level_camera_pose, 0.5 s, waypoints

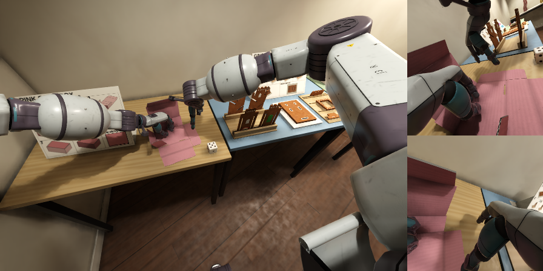R -41 578 625, -2 100 -7, 23 7 97, 79, tips 22 -11 153, 22 121 155, 8 54 93. L -199 615 561, 22 97 13, -54 23 -81, 14, tips 22 -41 153, 30 -76 155, 6 -76 155. Base. Camera 641, 0 76 65, 100 0 0
R490644406498600493523507597079t500500500i500500500m500500500 L450654390522597513446523419014t500500500i500500500m500500500 B500500500

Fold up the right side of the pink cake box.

R487649398498600492525508596050t500521500i500480494 L450657390522597513446523419029t498515502i500501500
